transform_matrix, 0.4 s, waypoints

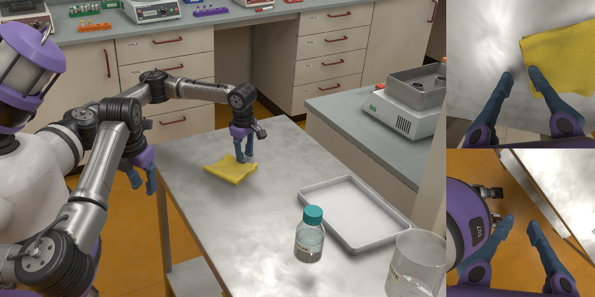R 331 96 195, 3 22 -98, 98 -19 -1, 26. L 431 546 21, 5 4 -100, -27 -96 -5, 30. Camera 801 -643 842, -29 79 -54, 94 35 0
right matrix: 0.188 0.982 0.032 0.331 0.958 -0.191 0.216 0.096 0.218 -0.010 -0.976 0.195; gripper: 0.026
left matrix: 0.962 -0.269 0.049 0.431 -0.271 -0.962 0.040 0.546 0.036 -0.052 -0.998 0.021; gripper: 0.030

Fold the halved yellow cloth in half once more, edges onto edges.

right matrix: 0.188 0.982 0.031 0.331 0.958 -0.191 0.216 0.096 0.218 -0.011 -0.976 0.195
left matrix: 0.962 -0.269 0.041 0.424 -0.270 -0.962 0.028 0.537 0.032 -0.038 -0.999 0.045; gripper: 0.042
